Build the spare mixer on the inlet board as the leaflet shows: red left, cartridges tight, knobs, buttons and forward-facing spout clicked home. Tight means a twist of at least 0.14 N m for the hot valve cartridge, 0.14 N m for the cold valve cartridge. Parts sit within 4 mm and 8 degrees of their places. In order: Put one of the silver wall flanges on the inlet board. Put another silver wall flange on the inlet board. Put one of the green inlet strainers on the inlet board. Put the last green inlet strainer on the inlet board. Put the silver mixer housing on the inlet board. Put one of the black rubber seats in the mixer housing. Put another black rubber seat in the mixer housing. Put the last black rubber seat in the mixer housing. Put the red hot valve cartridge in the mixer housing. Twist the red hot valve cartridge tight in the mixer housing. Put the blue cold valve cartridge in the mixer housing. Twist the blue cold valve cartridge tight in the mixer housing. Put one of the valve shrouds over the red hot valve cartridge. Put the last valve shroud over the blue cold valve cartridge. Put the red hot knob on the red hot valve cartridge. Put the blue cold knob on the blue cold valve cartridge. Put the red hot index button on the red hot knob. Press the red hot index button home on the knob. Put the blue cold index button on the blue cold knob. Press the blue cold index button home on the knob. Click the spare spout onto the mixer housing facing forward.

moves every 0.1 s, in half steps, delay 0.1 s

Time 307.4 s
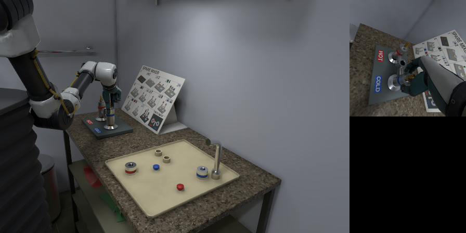C522 R430607525501600501490499599041t515518625i524573625m506574626r490543556l478542551e412577427

Rm500503499l500499504
Rr500498507l500499503
Rl500500502
hold
R498494500r500500502l501500502
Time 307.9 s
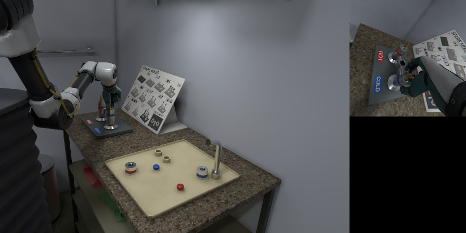C522 R430607525501600501490499599049t514515625i524578625m506579625r490540564l478540556e412577427

R498490500
R498484498l500500502
R496478497l500500502
R496462497500504500500
R498444498500512500500
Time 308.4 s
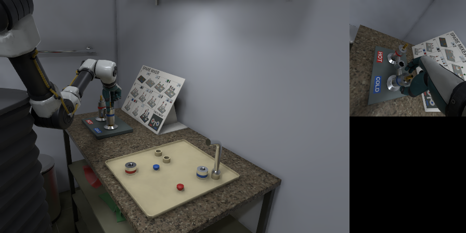C522 R430604525501600501490499600049t514515625i524578625m506579625r490540566l478540559e412577428

R508434477500516500500
R522438445500516500500
R535456415500532500500
R544474398500554500500
R545488392500560500500
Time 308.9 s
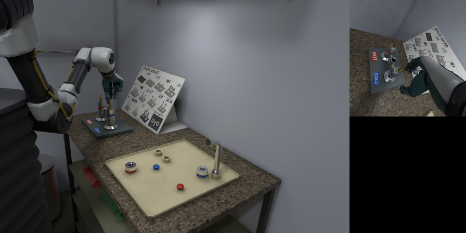C522 R435590513501600501512499599049t515515625i524578625m506579625r490540566l478540559e413579424

R546494390498554500500
R548498389498548500500
R550500389498546500500
R550500389498546500500
R550500389498544500500
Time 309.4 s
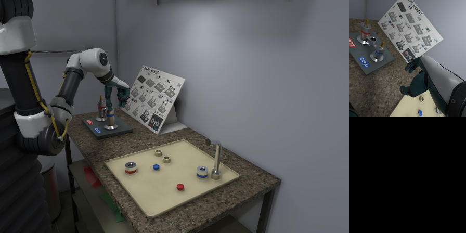C522 R449590482501600501558499581049t515515625i524578625m506579625r490540566l478540559e418585398

R548498389498544502500
R548498389498546502500
R548502391500552500500
R547508393498562500500
R544526400498558500500
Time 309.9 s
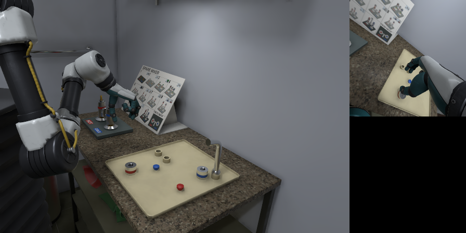C522 R461590456500600501585499553049t515515625i524578625m506579625r490540566l478540559e435581375

R540548410498546500500
R530572436498534500500
R514588466498528500500
R501586492500522500500
R495570503500518500500
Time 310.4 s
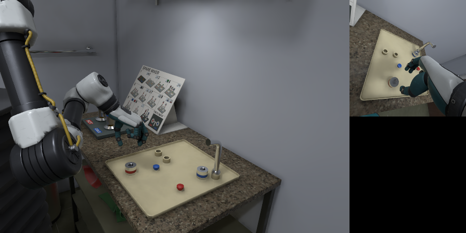C522 R469607438500600500598500519049t515515625i524578625m506579625r490540566l478540559e445570354

R497550504500512500500
R500530502500508500500
R500514500
hold
hold
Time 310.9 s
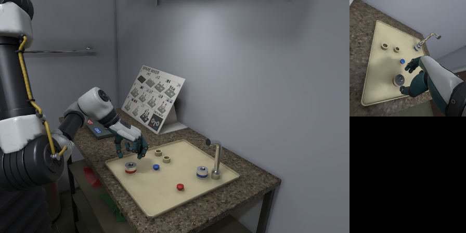C522 R469617439500600501599500511049t515515625i524578625m506579625r490540566l478540559e435575356

hold
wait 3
R499498504
hold
hold
R497498504
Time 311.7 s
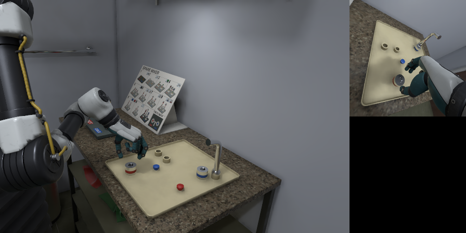C522 R469617439500600501599500511049t515515625i524578625m506579625r490540566l478540559e435575356

hold
hold
R497508504
R497524504498500500500
R497540504
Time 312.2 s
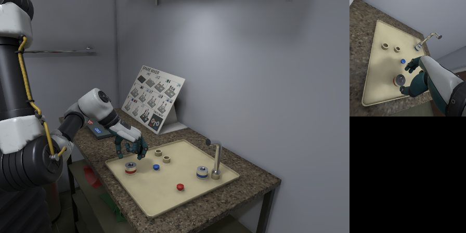C522 R469618439500600501599500511049t515515625i524578625m506579625r490540566l478540559e434576356

R497548504
R497540504
R498526502
R498514502
R498508502
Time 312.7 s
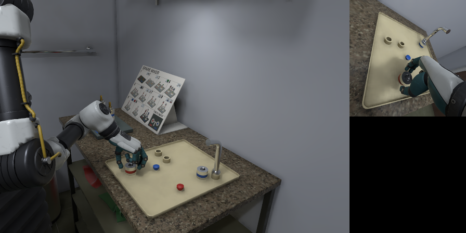C522 R469628439500600500599500511049t515515625i524578625m506579625r490540566l478540559e429578358

R498504502
hold
hold
Rt500503500i500498500m500498500
Rt500506500i500495500m500495500
hold
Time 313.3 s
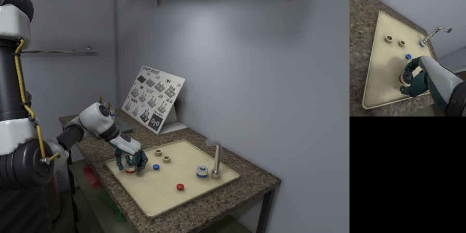C522 R469629439500600500599500511046t515516625i524577625m506577625r490540566l478540559e429578358

Rt500505500i500495500m500495500
Rt500505500i500495500m500495500
Rt500505500i500495500m500495500
Rt500502499i499499500m500499500
Rt501507498i499498499m500498499r500500499l501500499
Rt501512497i499496499m500496498r500500497l500500497
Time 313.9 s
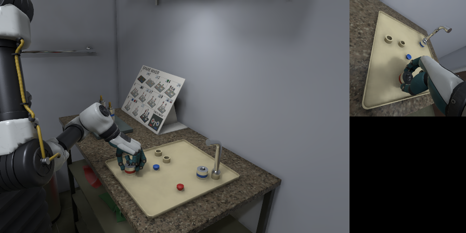C522 R469629439500600500599500511035t515521625i524571626m506571626r490540566l478540559e429578357

Rt501513497i499494499m500495498l501500497
Rt501512498m500494498r500500497
Ri499493499r500500497l501501498
Rl500500498
Rr500500497l500500498
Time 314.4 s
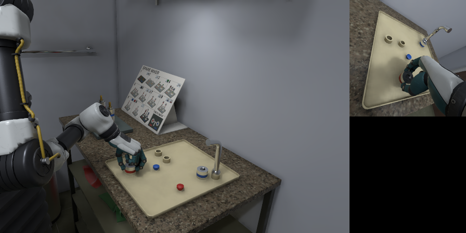C522 R469629439500600500599500511033t515523624i523572625m506571625r490540562l479540556e429578357

Rr500500497l500500498
hold
R500492502r499501498l500501498
R497482504
R494464511500492500500
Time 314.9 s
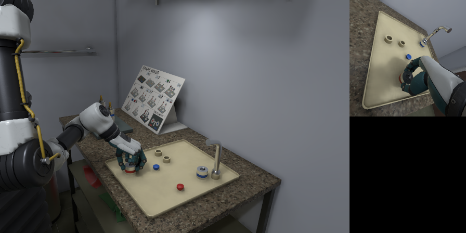C522 R469629439500600500599500511033t515523624i523571625m506571625r490540558l479540553e429578357

R488446524500478500500r500501499l500501499
R481426537500462500500
R475410548500452500500
R470396558500448500500t500512498i500494499r500501499
R467392561500446500500
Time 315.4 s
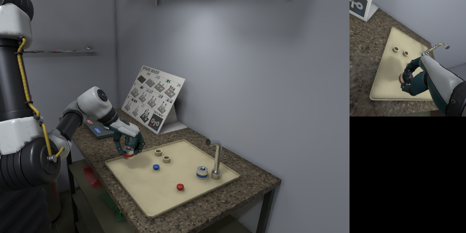C522 R466614446500600500594500534033t515523624i523571625m506571625r490541557l478542551e433577358

R464396569500448500500
R459404580500448500500
R451424593500448500500
R445442602500448500500
R442462610500448500500
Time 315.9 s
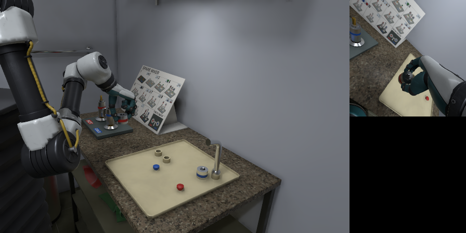C522 R456589465500600500568500573033t514523625i524571626m506571625r490542556l478542551e434582379

R441478614500452500500
R441490616500456500500
R441496614500462500500
R441498614500464500500
R441496614502466498500
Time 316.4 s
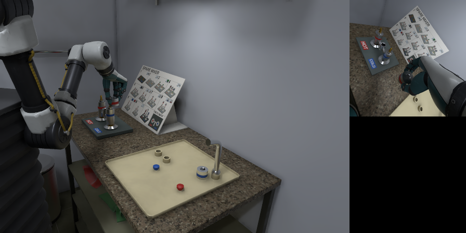C522 R441584494500600499532501595033t514523625i524571626m506571625r490542556l478542551e416583412

R439496613502466498500
R440498611502468500500t502512498r500501500
R442500612502464500500
R441498614502460500500
R444498608502460500500
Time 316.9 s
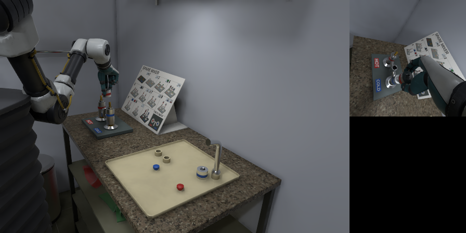C522 R426584524500600499501501600033t515523625i524571626m506571625r490543556l478542551e407573434

R448500600502464500500
R455506581502474500500
R465508563502486500500
R479514537
R491516515502498500500
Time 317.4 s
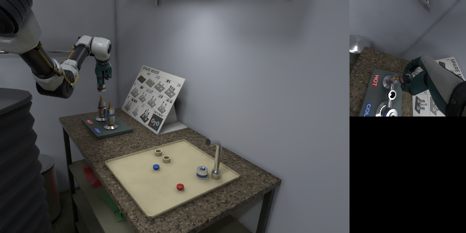C522 R413586550500600499473501596033t515523625i524571626m506571625r490543556l478542551e406556453

R500514500
hold
hold
hold
hold
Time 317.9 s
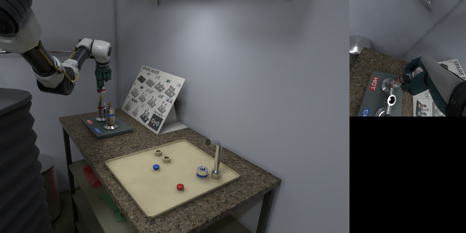C522 R413588551500600500473500596033t515523625i524571626m506571625r490543556l478542551e406557453

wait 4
R497496495
R497496493
hold
hold
hold
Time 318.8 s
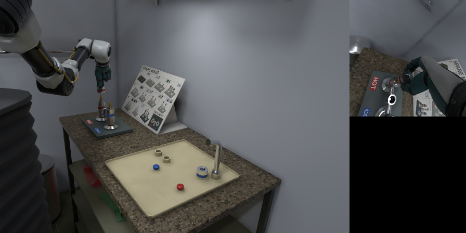C522 R413588550500600500473500596033t515523625i524571626m506571625r490543556l478542551e406557452

R498498498
R497502495497500504500
R497506495495500505500
R499506496
R499506496497500504500
R497508495
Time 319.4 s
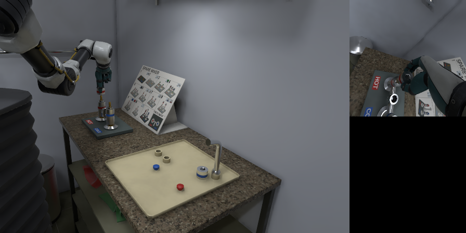C522 R413590550497600498473502596033t515523625i524571626m506571625r490543556l478542551e407557453

R496508497
R496508497
R496506497t501512497i499493498m500495499
R498508498
R498510498
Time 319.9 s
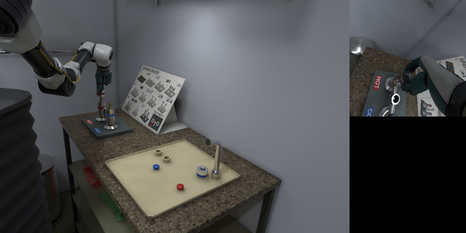C522 R413592549496600497473502596033t515523625i524571625m506571625r490543556l478542551e407558452

R498496498
hold
hold
hold
hold
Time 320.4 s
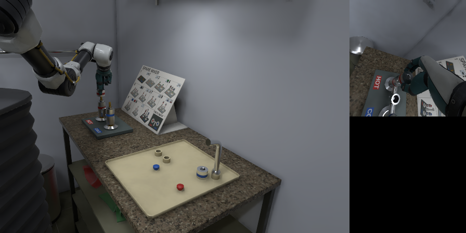C522 R413592549496600497473502596033t515523624i524571625m506571625r490543556l478542551e407558452

R496496497
hold
R498492498
R498490500
R498492502502500498500
R498494502
